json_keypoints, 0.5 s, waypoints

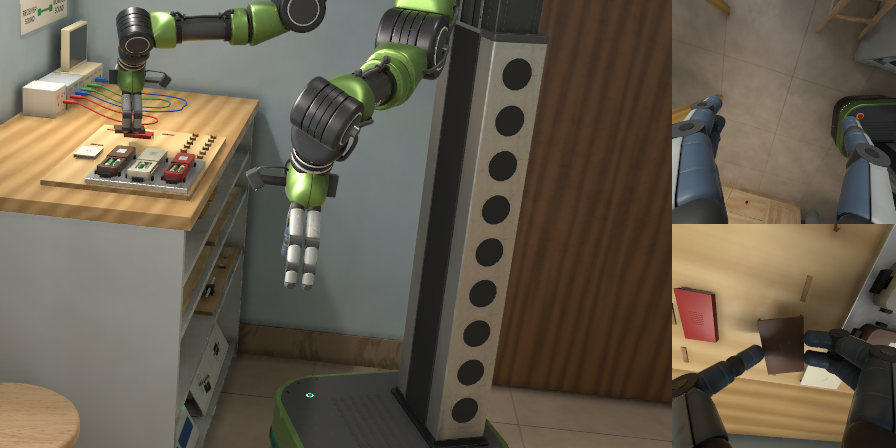R 569 -294 850, 0 3 -100, 3 100 3, 38, tips 0 -28 129, 12 27 130, -12 27 131. L 440 591 897, 10 7 -99, -16 -98 -9, 126, tips 0 75 145, 12 -74 147, -12 -74 147. Base. Camera 817 1838 1413, -31 -89 -33, -95 30 10
{"right": {"points": [568.8, -297.6, 970.3, 568.5, -323.3, 849.6, 570.1, -265.3, 851.2], "thumb": [0.0, -28.3, 128.8], "index": [11.5, 26.9, 130.4], "middle": [-11.5, 26.7, 130.6]}, "left": {"points": [427.9, 582.6, 1016.2, 428.3, 519.2, 890.8, 451.5, 662.9, 903.4], "thumb": [0.0, 75.2, 145.4], "index": [11.5, -74.1, 146.5], "middle": [-11.5, -74.1, 146.5]}, "base": [0.0, 0.0, 0.000]}

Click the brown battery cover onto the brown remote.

{"right": {"points": [600.2, -189.5, 988.4, 614.5, -208.8, 867.5, 581.5, -163.7, 869.4], "thumb": [0.0, -26.9, 128.5], "index": [11.5, 26.0, 129.7], "middle": [-11.5, 25.4, 129.9]}, "left": {"points": [428.3, 582.8, 1015.9, 428.6, 519.4, 890.5, 451.8, 663.1, 903.0]}, "base": [-0.2, 0.0, 0.000]}
